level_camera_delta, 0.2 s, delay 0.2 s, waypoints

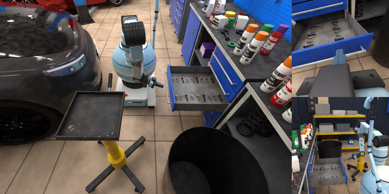R 150 819 837, 92 36 -12, -12 -2 -99, 0. Camera 967, 1 76 65, 100 -1 0

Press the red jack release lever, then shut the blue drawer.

R507519542500494495501
